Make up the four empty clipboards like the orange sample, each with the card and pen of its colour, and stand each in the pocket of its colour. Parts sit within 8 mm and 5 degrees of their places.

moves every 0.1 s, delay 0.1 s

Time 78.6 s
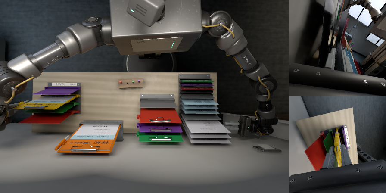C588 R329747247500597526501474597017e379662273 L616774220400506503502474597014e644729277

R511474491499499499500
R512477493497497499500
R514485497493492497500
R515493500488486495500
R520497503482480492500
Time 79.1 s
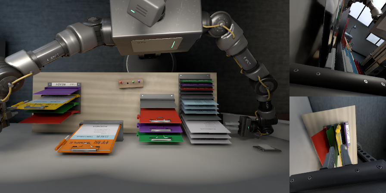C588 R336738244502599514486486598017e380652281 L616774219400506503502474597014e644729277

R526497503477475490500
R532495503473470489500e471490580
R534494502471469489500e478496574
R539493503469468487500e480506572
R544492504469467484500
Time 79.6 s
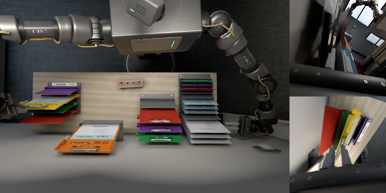C588 R351736246521595476445532577017e367648318 L616774220400506503502474597014e644729277

R549489506467467481500
R552486508467468478500 L499499500
R557482510467469475500
R560480512469471474500
R562478513472473473500
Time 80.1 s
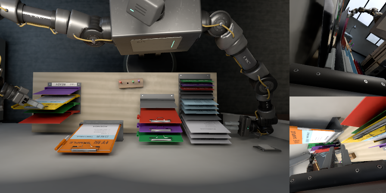C588 R379728250570556456442581510017e358668343 L616773220400506503502474597014e644729277

R562478513474475472500
R562479512476476473500
R563481510477477474500
R563485507479480477500
R564489503479482480500
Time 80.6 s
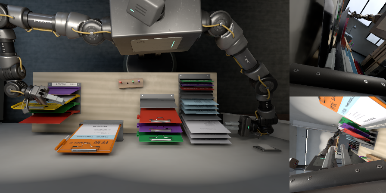C588 R414718255598498482493588453017e353691339 L616773220400506503502474597014e644729277

R565494498480485484500
R566499493480487488500
R566504490481490493500
R566507488480492500511
R566509488478494508500
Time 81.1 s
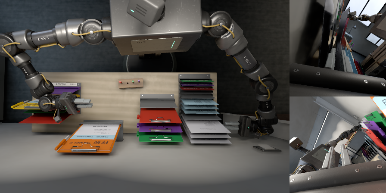C588 R444718251598482504515569429017e353704312 L616774219400506503502474597014e644729277

R566509489476495516500
R564510490475496522500e515493451
R564510490473497527500e520486447
R561511491472498531500e525478443
R558511492472499533500e532470439
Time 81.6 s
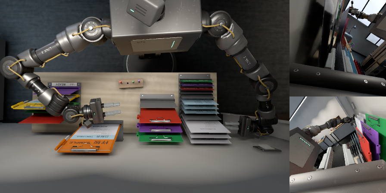C588 R477723246597523512503535406028e363701286 L616774220400506503502474597014e644729277

R556510492472499534500e544459434
R555510492473500533500e560451432
R552512489475500530500e570451436
R548515485478500525500e577454446
R539521480485500518500
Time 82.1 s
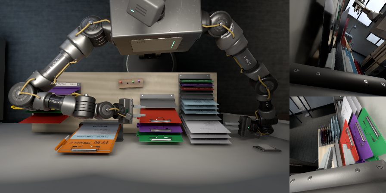C588 R504729241571570492498490400028e393679254 L616774220400506503502474597014e644729277

R529526475492501510500
R519526473497501504500
R512524476
R507516484
hold
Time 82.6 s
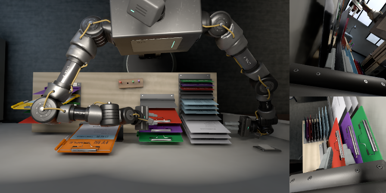C588 R514740230564575487499483401028e408682244 L616774219400506503502474597014e644729277

R501501499
hold
R499500500
hold
hold
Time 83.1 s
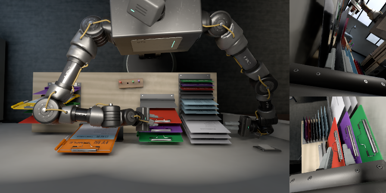C588 R515741229565575486499483401028e409682244 L616774220400506503502474597014e644729277

hold
R500499500
hold
hold
hold
R500510498 L493500500
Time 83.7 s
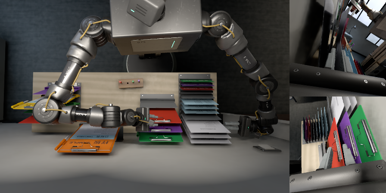C588 R515740229565575486499483401028e408682244 L616774220400506503502474597014e644729277

R500520497 L487501501
R500525497 L484502500500499499500
R499522498501500501500 L486501500
R499514502505500501500 L491500500
R500506508510500500500
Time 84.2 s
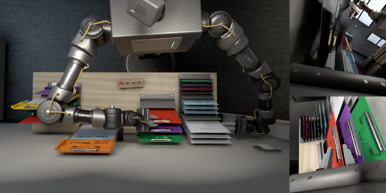C588 R515750228564576488499486401028e409689243 L610774220400507503501474597014e647727280

R500502514515500500500
R500502517519500500500
R500501517518500500500e500503499
R500501514514500500500e500501499
R500500508508499500500
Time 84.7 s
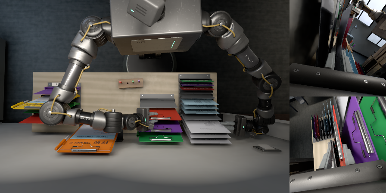C588 R515751235564576508499511401028e409691242 L610774220400507502501474597014e647727280

hold
R500500501
R500500500499500500472 L500500500500500500486
hold
hold
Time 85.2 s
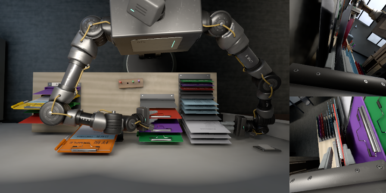C588 R515751236564576511499515401012e410691242 L610774220400507503501474597003e646727280

hold
hold
hold
R500488501499500500500
R500475502498500500500 L499498500
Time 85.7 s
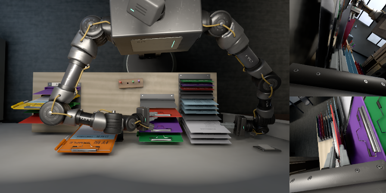C588 R515750236564576511499515401012e410690242 L610774220400507503501474597000e647727280

R500464502497500499500 L499488503496500500500
R500458503496500499500 L500475507492500500500
R500448504495500499500 L501463507491500500500
R500440506494500500500e498458511 L500458505491500500500
R500438505494500500500e499458513 L500457504491500500500
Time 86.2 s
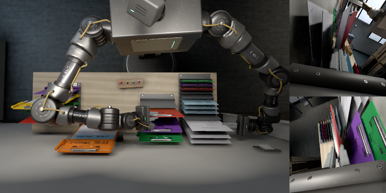C588 R515727238564577505499507400012e408675246 L610762222400507502501485599000e655718287

R500441505495501499500e498461515 L500457504491500500500
R498453505498502498500 L501457505490500500500
R495468504501504498500 L500457506490500501500
R489488504506508498500 L500455504492500501500
R484504505511513496500 L499453500495500501500
